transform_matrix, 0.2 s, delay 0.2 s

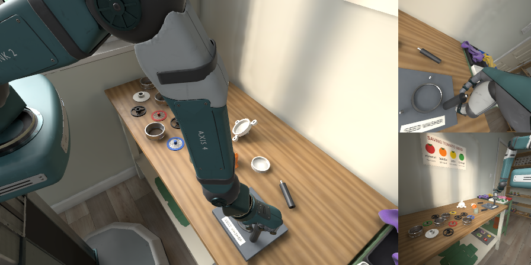R 507 -287 102, 0 0 -100, 83 -56 0, 13, tips 11 26 125, 20 65 126, 7 44 70. Camera 259 -436 718, 30 62 -72, 90 -43 0
matrix: 0.561 0.828 -0.001 0.507 0.828 -0.561 -0.001 -0.287 -0.002 0.000 -1.000 0.102; gripper: 0.013; thumb: 0.011 0.026 0.125; index: 0.020 0.065 0.126; middle: 0.007 0.044 0.070

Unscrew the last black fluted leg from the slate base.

matrix: 0.561 0.828 0.001 0.508 0.828 -0.561 0.000 -0.286 0.000 0.000 -1.000 0.102; gripper: 0.000; thumb: 0.016 0.039 0.121; index: 0.017 0.051 0.123
